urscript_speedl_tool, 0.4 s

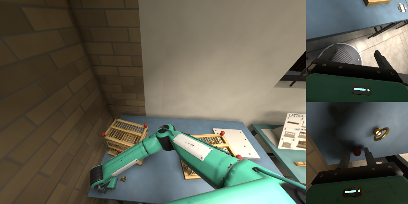R -254 780 142, -1 100 0, 100 1 -9, 44. L -24 725 -27, 60 69 41, 75 -32 -57, 110. Base. Head -10 40. Camera 812, 0 65 76, 100 0 0

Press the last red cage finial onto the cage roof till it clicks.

speedl(in_tool([-0.001, 0.000, 0.024, 0.00, 0.00, 0.00]), a=5) # right
rq_move(154) # right
speedl(in_tool([0.000, 0.000, 0.000, 0.00, 0.00, 0.00]), a=5) # left
rq_move(0) # left
set_base([0.000, 0.000, 0.000])
set_head([0.00, 0.00])
